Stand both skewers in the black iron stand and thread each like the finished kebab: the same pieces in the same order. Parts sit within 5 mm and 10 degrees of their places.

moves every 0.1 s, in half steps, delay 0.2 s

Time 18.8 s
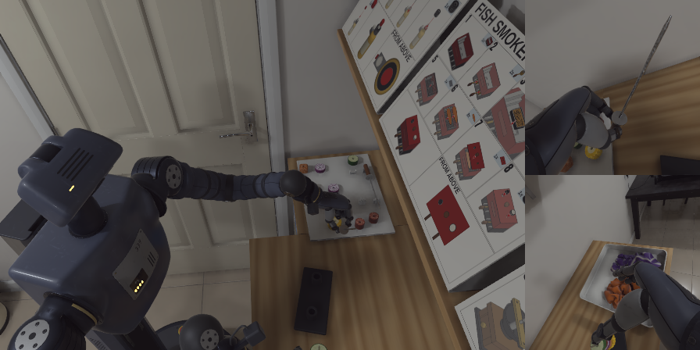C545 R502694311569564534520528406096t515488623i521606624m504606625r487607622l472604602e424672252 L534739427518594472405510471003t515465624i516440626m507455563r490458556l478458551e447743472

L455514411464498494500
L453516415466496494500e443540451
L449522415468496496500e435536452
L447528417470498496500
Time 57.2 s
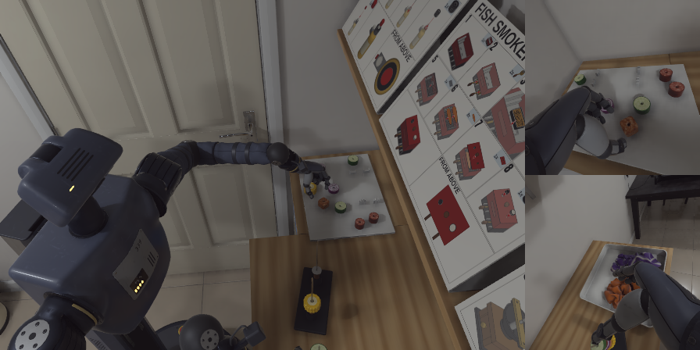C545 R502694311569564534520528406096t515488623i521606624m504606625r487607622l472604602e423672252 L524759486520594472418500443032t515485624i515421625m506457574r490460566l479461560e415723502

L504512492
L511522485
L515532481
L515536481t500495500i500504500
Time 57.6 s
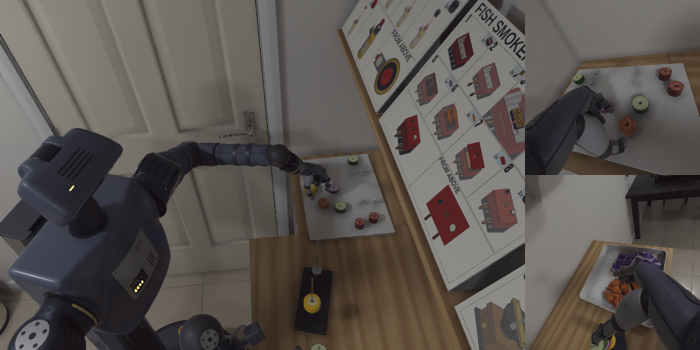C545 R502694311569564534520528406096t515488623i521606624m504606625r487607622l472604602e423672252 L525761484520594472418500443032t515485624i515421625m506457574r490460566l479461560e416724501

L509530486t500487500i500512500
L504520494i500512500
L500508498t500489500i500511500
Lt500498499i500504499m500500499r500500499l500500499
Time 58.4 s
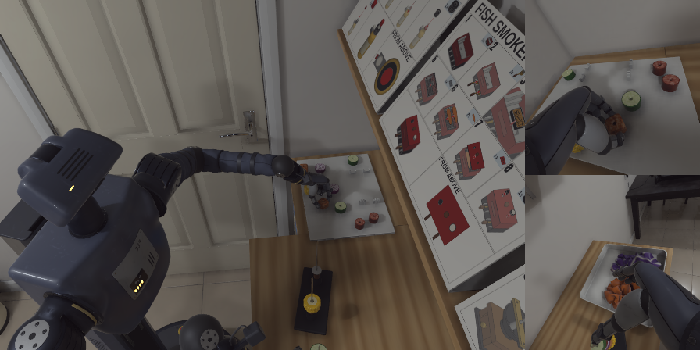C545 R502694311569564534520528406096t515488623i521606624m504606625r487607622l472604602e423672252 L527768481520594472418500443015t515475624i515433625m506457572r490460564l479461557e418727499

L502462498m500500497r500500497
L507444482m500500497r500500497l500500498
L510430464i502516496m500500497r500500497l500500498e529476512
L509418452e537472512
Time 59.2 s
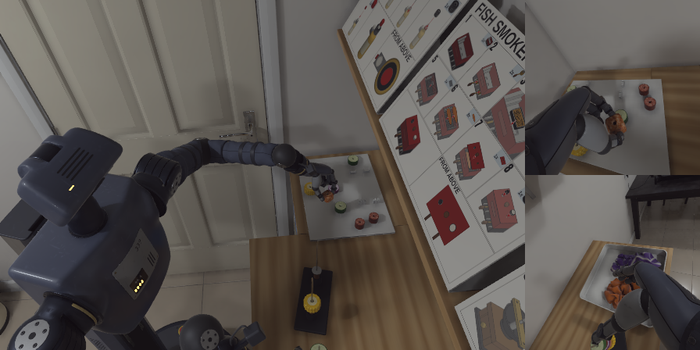C545 R502694311569564534520528406096t515488623i521606624m504606625r487607622l472604602e423672252 L529740466520594472418501443015t515474624i516433625m506456565r490459557l479460552e429719503

L492422427498508500500
L490428423500514502500
L490432419500518500500m500499499r499499499l500499499
L487438417500522500500
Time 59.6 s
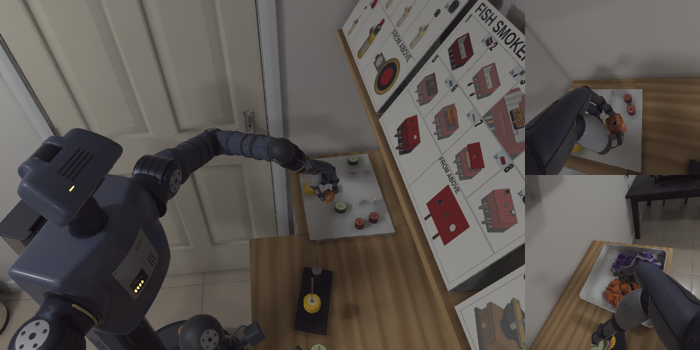C545 R502694311569564534520528406096t515488623i521606624m504606625r487607622l472604602e424672252 L527723450518594471414500449015t515474624i516433625m506455563r490459557l478459552e441710504

L483440415498524500500
L479444411498526500500
L479450407500526500500
L479456405500526500500
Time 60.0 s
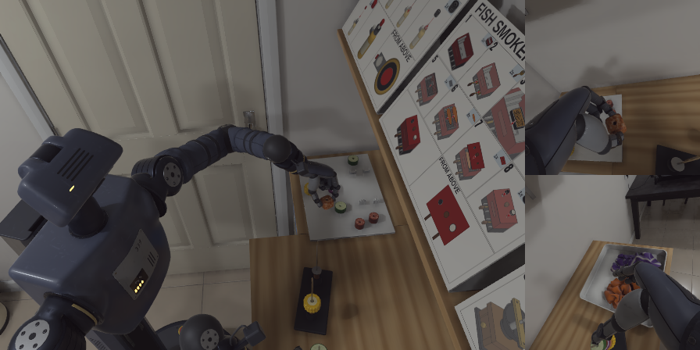C545 R502694311569564534520528406096t515488623i521606624m504606625r487607622l472604602e424672252 L523712433513594468407501463015t515474624i516433625m506455563r490458556l478458551e455708498

L477462405498528500500e565500444
L475472404498528500500e557484453
L473482404500526500500e552476459
L475496400500524500500t503484495r500499500e553488443
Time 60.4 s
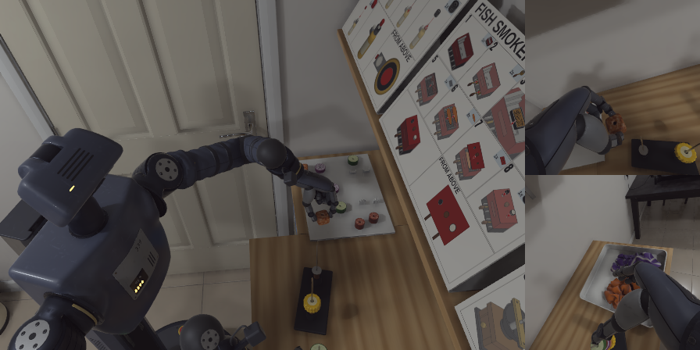C545 R502694311569564534520528406096t515488623i521606624m504606625r487607622l472604602e424672252 L517704410506594466401501484015t515474624i516433625m506455563r490458556l478458551e470707486

L478508397498522500500e548508431
L479522403498520502500
L481532415500516500500
L483532437500510500500
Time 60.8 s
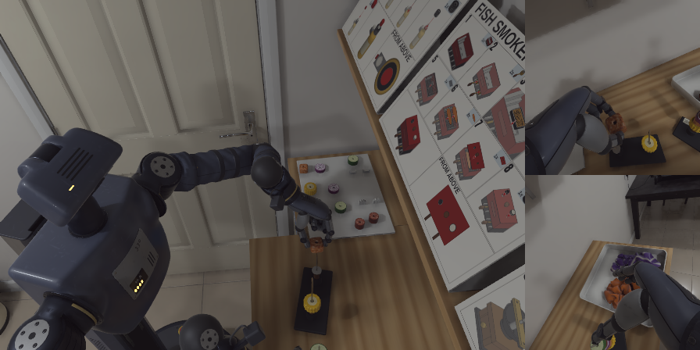C545 R502694311569564534519528406096t515488623i521606624m504606625r487607622l472604602e424672252 L512706390500594466400500499015t516474624i516432625m506455563r490457556l478458551e480708472

L488524459498506500500
L495514482
hold
L500500500
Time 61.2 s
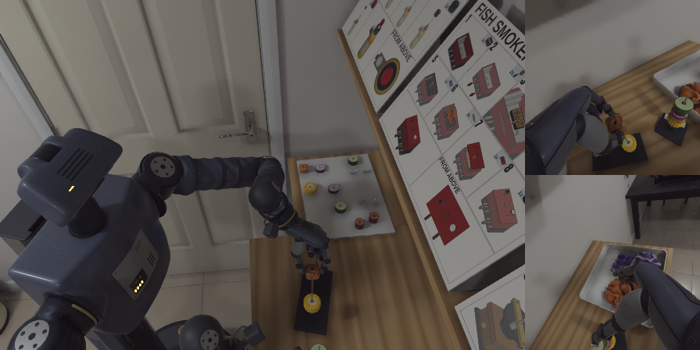C545 R502694311569564534520528406096t515488623i521606624m504606625r487607622l472604602e424672252 L510711380499594466400500504015t516474624i516432625m506455563r490457556l478458551e482711465

hold
L500500500
L498508502
L498520502
L500528502500502500500t501485496
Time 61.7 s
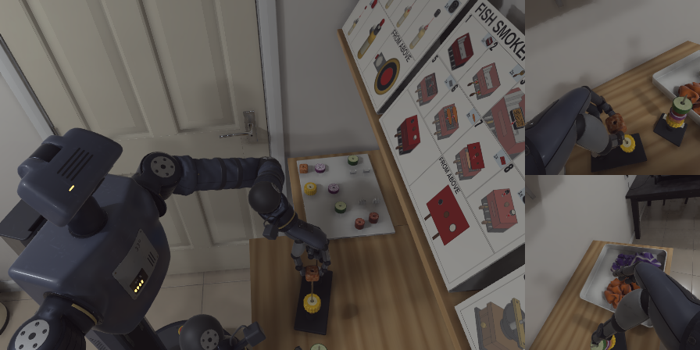C545 R502694311569564534520528406096t515488623i521606624m504606625r487607622l472604602e423672252 L510712380499594466400500504015t516474624i516432625m506455563r490457556l478458551e482712465

L502534500500506500500
L500552500500512500500
L500568500500518500500
L500580500500522500500
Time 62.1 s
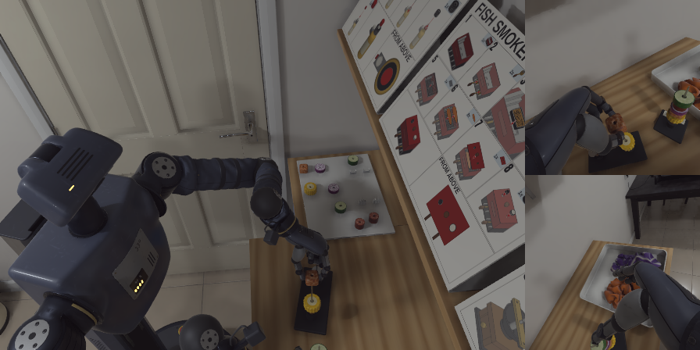C545 R502694311569564534520528406096t515488623i521606624m504606625r487607622l472604602e423672252 L510723380496594466401500511015t516474624i516432625m506455563r490457556l478458551e478716469

L502584500500524500500
L502576500500522498500e466514532
L504564502500516498500t500488498i501512497
L502546502498510500500t500496499i500504499
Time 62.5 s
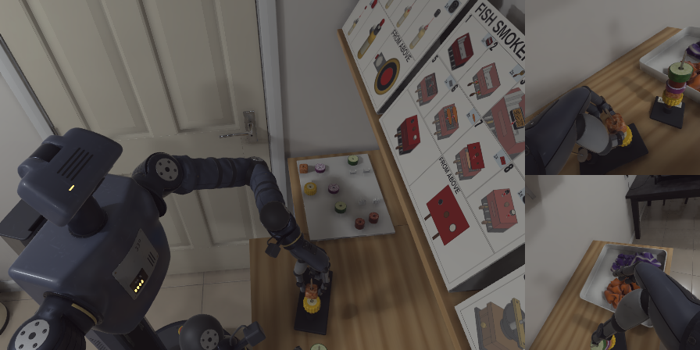C545 R502694311569564534520528406096t515488623i521606624m504606625r487607622l472604602e423672252 L510738380491594467403500526015t516474624i516432625m506455563r490457556l478458551e470721476

L498528500t500501500i500499500
L498512500500500500500t501502500i501498500
Lt501503500i501497500
Lt500504500i500496500
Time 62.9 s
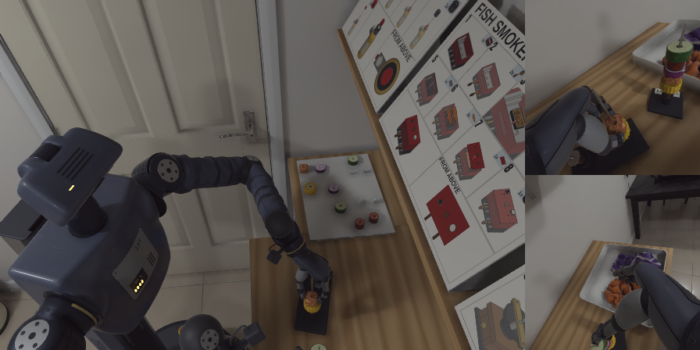C545 R502694311569564534520528406096t515488623i521606624m504606625r487607622l472604602e423672252 L510745380490594467405500530018t516476624i515431625m506455563r490457556l478458551e467722478

Lt499509500i499491500m500501505r500502504l501502503
Lm500502507r500501504l500501503
Lm500501508r500502507l501502505
Lm500500506l500501503
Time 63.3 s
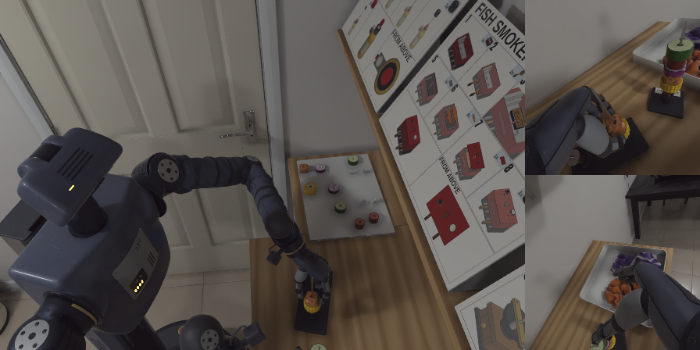C545 R502694311569564534520528406096t515488623i521606624m504606625r487607622l472604602e423672252 L510745380490594467405500530029t515483624i515423625m506456567r490459559l478459553e467722478

L500496500m500500505r500500504
L502476502498498500500r500500502l500500502
L504452504496494500500r500500502
L502428508496488500500
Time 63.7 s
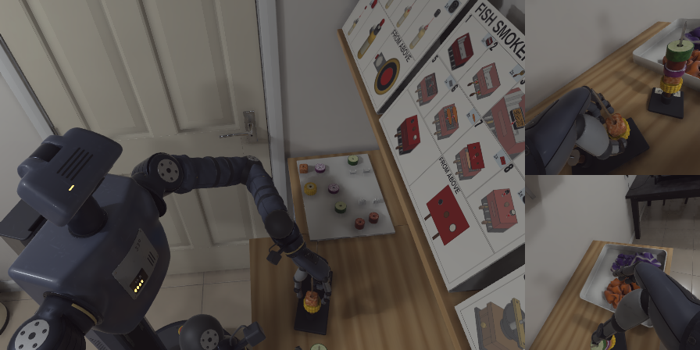C545 R502694311569564534520528406096t515488623i521606624m504606625r487607622l472604602e423672252 L510743381490594467404501529032t515485624i515421625m506457574r490459564l478460556e467722478

L497408510494484500500r500500501l501500502
L493398516492480500500r500500501
L493396524490478499500
L496398532488476499500l500501501e520458507
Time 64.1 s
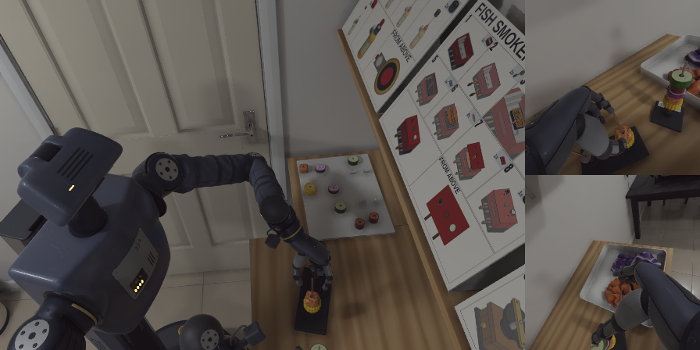C545 R502694311569564534520528406096t515488623i521606624m504606625r487607622l472604602e423672252 L510724383495592461402502518032t515486624i515421625m506457574r490460566l479460559e472717477

L500404542488474499500
L507418558488474499500
L514434573488474499500
L521448585488474499500
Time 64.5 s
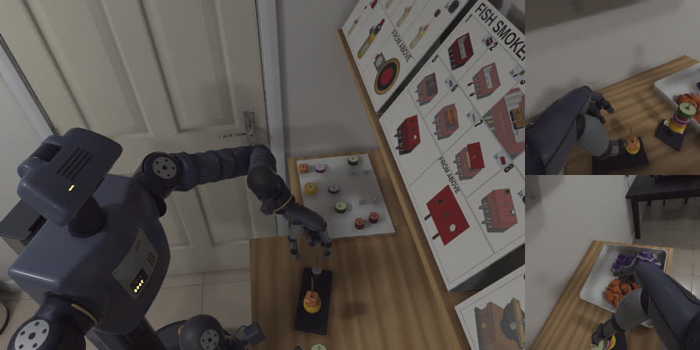C545 R502694311569564534520528406096t515488623i521606624m504606625r487607622l472604602e423672252 L511703392504588453400504498032t515486624i515421625m506457574r490460566l478461560e474708481

L529464594488472499500t500502500i500498500
L531482600488472499500
L528496602488474499500
L525504584490480499500
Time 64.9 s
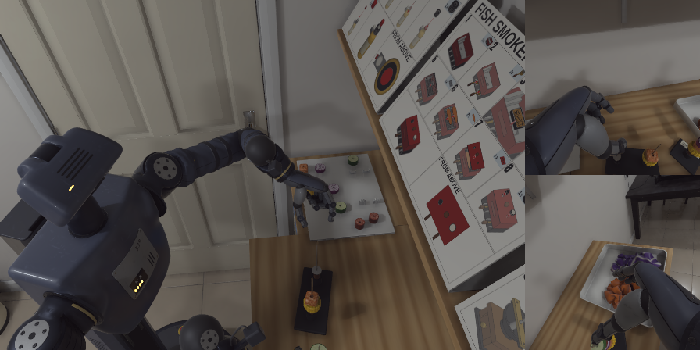C545 R502694311569564534520528406096t515488623i521606624m504606625r487607622l472604602e423672252 L517695412515583447403503477034t515487624i515420625m506457574r490460566l478461560e463702495

L521508563494486500500e431446552
L519512553496486500500e440446543
L519514553494486498500e455494520
L523520563494486498500e466562500
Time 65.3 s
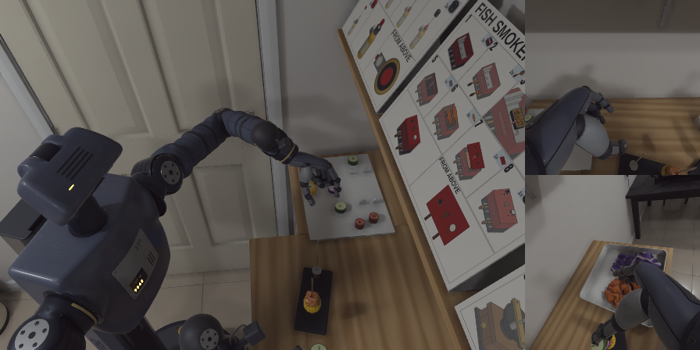C545 R502694311569564534520528406096t515488623i521606624m504606625r487607622l472604602e423672252 L522696428523580444407502464034t515487624i515419625m506457574r490460566l478461560e447692507

L524528579494486500500
L525536588494488500500
L523546589496490500500
L523552589
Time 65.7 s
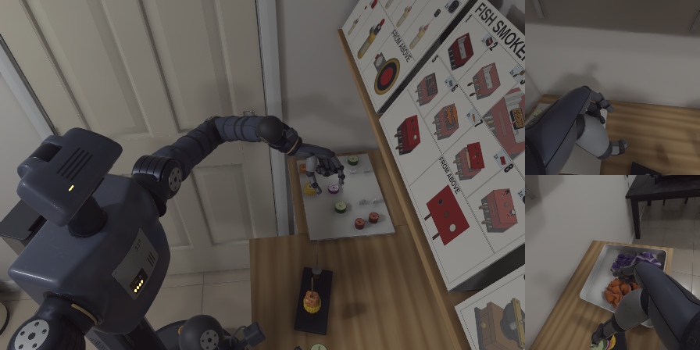C545 R502694311569564534520528406096t515488623i521606624m504606625r487607622l472604602e423672252 L528703446529576443411500455034t515487624i515419625m506457574r490460566l478461560e439708506

L523554587
L523560583
L524568581
L522572581
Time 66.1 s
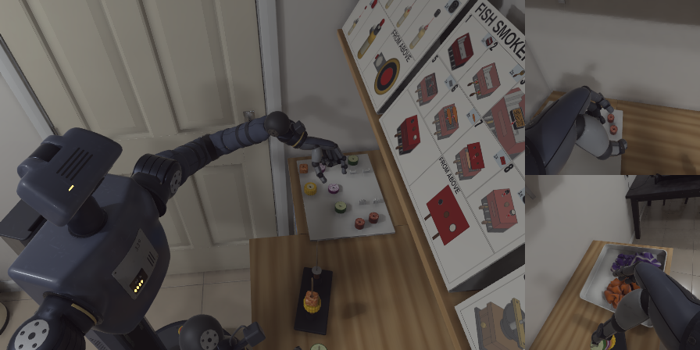C545 R502694311569564534520528406096t515488623i521606624m504606625r487607622l472604602e423672252 L533714463530576443411500454034t515487624i515419625m506457574r490460566l478461560e431720502

L520572579e478518493
L514574575
L506578570
L500584568
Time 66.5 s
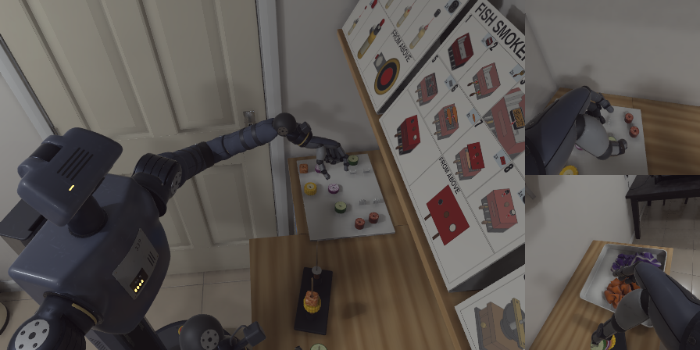C545 R502694311569564534520528406096t515488623i521606624m504606625r487607622l472604602e423672252 L537730480530576443411500454034t515487624i515419625m506457574r490460566l478461560e426725500

L496588566
L497588560
L497586552
L500570538
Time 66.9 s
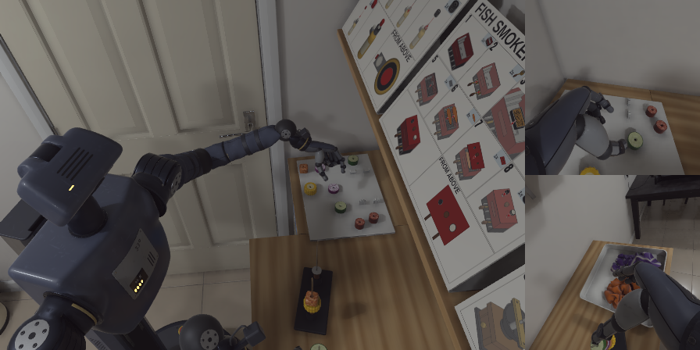C545 R502694311569564534520528406096t515488623i521606624m504606625r487607622l472604602e423672252 L536749495530576443411500454034t515487624i515419625m506457574r490460566l478461560e423730497

L501550524
L499526512
hold
hold
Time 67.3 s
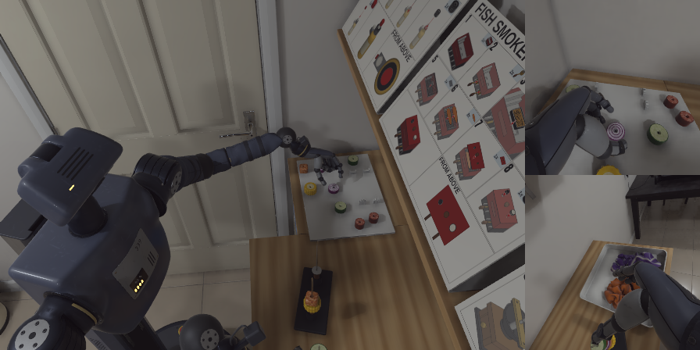C545 R502694311569564534520528406096t515488623i521606624m504606625r487607622l472604602e423672252 L536761501530576443411500454034t515487624i515419625m506457574r490460566l478461560e424732494

hold
hold
L502512498
L504526494
L506534492
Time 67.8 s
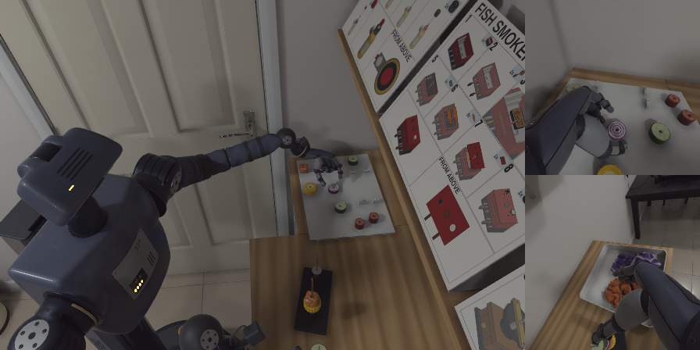C545 R502694311569564534520528406096t515488623i521606624m504606625r487607622l472604602e423672252 L537761501530576443411500454034t515487624i515419625m506457574r490460566l478461560e424733494

L504536494t500495500i500504500
L502530496t500487500i500512500
L500520500i500512500
L500510500t500493500i500508500
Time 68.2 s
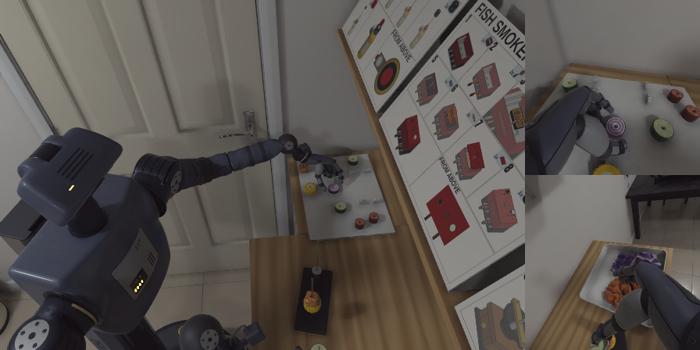C545 R502694311569564534520528406096t515488623i521606624m504606625r487607622l472604602e423672252 L537769499530576443411500454028t515483624i515424626m506457574r490460566l478461560e425735491

Li501505499r500500499l500500499
Lt500491498i502511497m500500497r500500497l501499498
Lt500485496i502516495l501499497
L500498500i502515496m500500497r500500497
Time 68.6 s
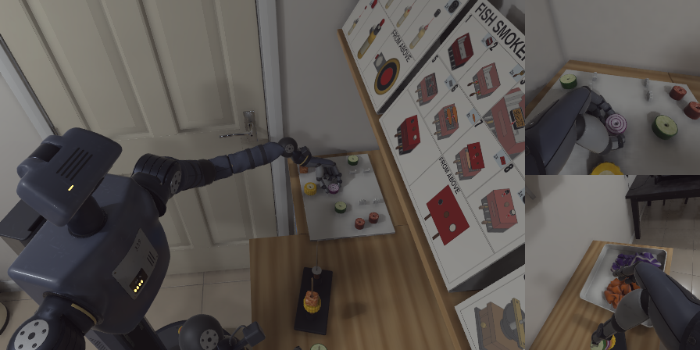C545 R501694311569564534520528406096t515488623i521606624m504606625r487607622l472604602e423672252 L538770499530576443411501454021t516478624i515428626m506457574r490460566l478461559e425735491

L500478500t500482496i501516496m500500497r500500497l501500498
L502452498t501485497i502513497m500500497r500500497l500500498
L503422488t502491499i501508499m500500497r500500497l500500498
L504402472t502493499i501507499m500500497r500500497l500500498
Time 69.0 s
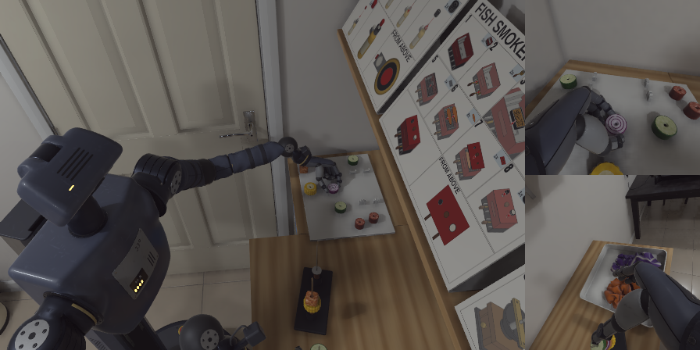C545 R502694311569564534520528406096t515488623i521606624m504606625r487607622l472604602e423672252 L538767499530576443411500454019t514477624i515430625m507456570r490460562l479460556e425734493

L507404452t501492499i500508499m500500497l500499498
L508414434t501490498i501510498m500500497r500499497l500499498
L506426420t501489498i502512498m500500497l500499498e509482515
L507434412t501487497i502514497m500499498l500499498
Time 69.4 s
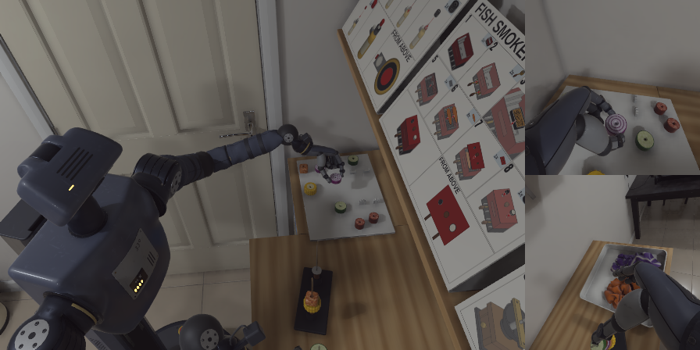C545 R502694311569564534520528406096t515488623i521606624m504606625r487607622l472604602e423672252 L539745489530577443412501453020t515477624i515429625m507456565r490460558l478460553e425729497

L505442404t501485496i502515496m500499498r500499499
L505444402t501483496i501517496m500499499l500499499
L501448402r500499499
L499450402i502516496r499499499
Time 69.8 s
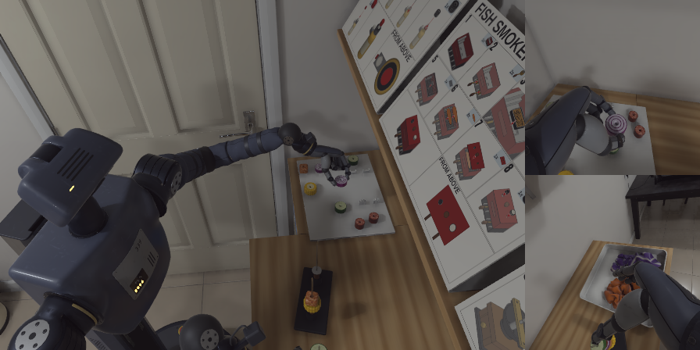C545 R502694311569564534520528406096t515488623i521606624m504606625r487607622l472604602e424672252 L540733472530577443412501453020t515477624i515430625m507455563r490458557l478459551e430726498

L497454402500504500500
L493456401500506500500
L492458399498506500500
L490460395498508500500
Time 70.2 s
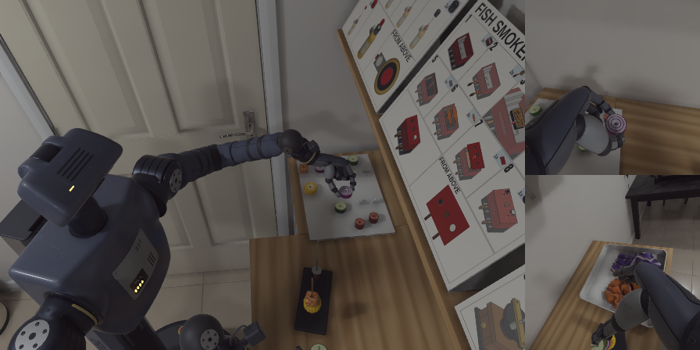C545 R502694311569564534520528406096t515488623i521606624m504606625r487607622l472604602e424672252 L540723450529577443411501455020t515477624i515430625m507455563r490458556l478458551e440724497

L486468395500508500500
L482472399500508500500
L479474401500508500500
L477474403498506500500
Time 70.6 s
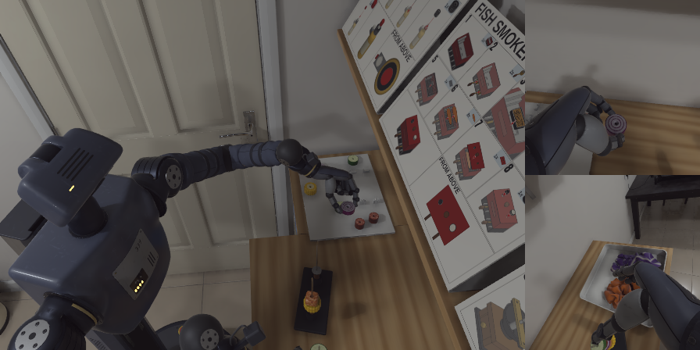C545 R502694311569564534519528406096t515488623i521606624m504606625r487607622l472604602e424672252 L537715427527577442409501459020t515477624i515430625m507455563r489458556l478458551e453723491

L469478400498506500500
L458486395
L448494399
L439502406
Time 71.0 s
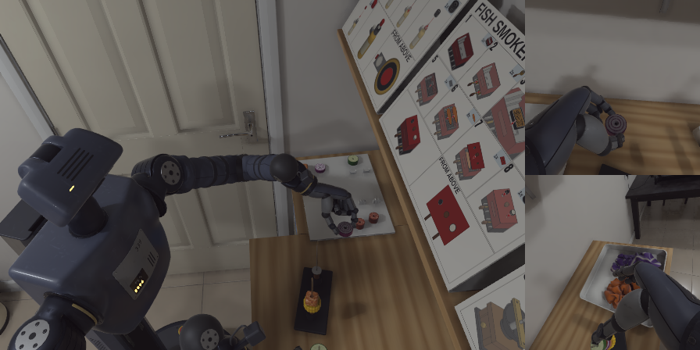C545 R502694311569564534519528406096t515488623i521606624m504606625r487607622l472604602e424672252 L531710406524576440407500463020t515477624i515430625m507455563r489458556l478458551e465725477

L432512418500502500500t502486497i502514496r500499500
L430518434t502488498i502512497
L440518455t502493499i501507499
L459516474t501493499
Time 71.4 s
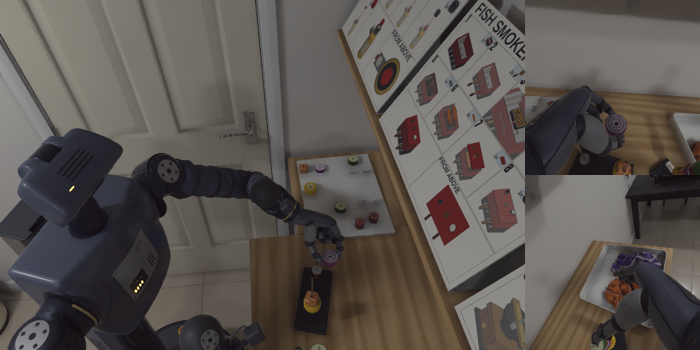C545 R502694311569564534519528406096t515488623i521606624m504606625r487607622l472604602e424672252 L517711386524576440407501464020t515477624i515430625m507455563r490457556l478458551e471730463

L481510489e498502494
L494504498
Lm500500501
Ll501500501
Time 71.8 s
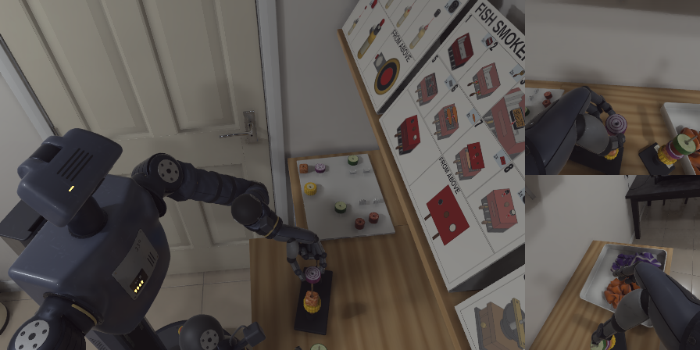C545 R502694311569564534520528406096t515488623i521606624m504606625r487607622l472604602e423672252 L510714381524576440407501464021t516478624i515429626m507455563r490457556l478458551e470732461

L500500500
L500510500
L500522502
L500532502
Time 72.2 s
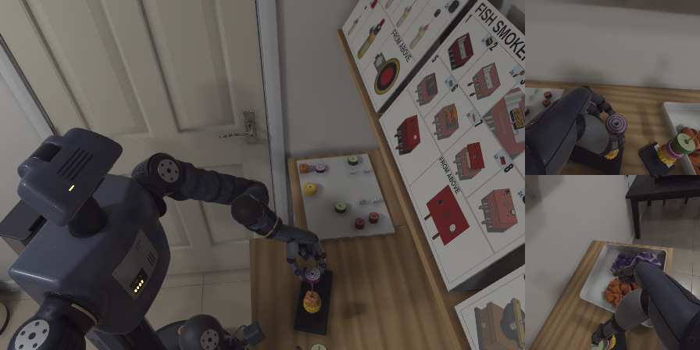C545 R502694311569564534520528406096t515488623i521606624m504606625r487607622l472604602e423672252 L510715381524576440407500464021t516478624i515429626m507455564r490457556l478458551e470732461

L498542502
L500560502
L502574500e456520532
L502574498e458516528
